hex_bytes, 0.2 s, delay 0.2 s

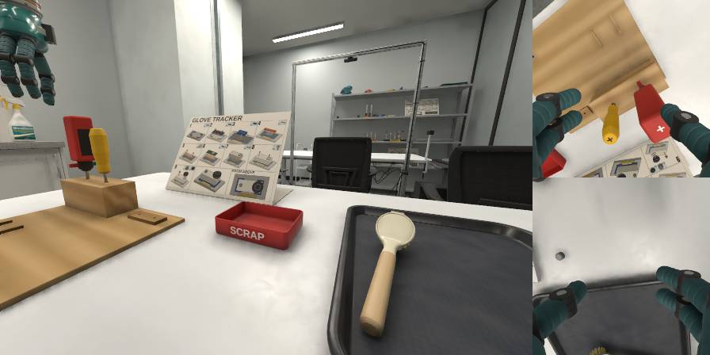R 419 8 26, 7 99 14, -57 16 -81, 65, tips 0 -41 146, 12 41 147, -12 41 147. L -472 -90 427, 0 100 -1, -49 1 87, 74, tips 0 46 146, 12 -45 147, -12 -45 147. Base. Head 34 12. Camera 934, 0 20 98, 100 0 0

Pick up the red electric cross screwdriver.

8008008008008008007B28008008008008008008008008007D285480980880495D6B58008288008007DC8008007DB800800800800800800
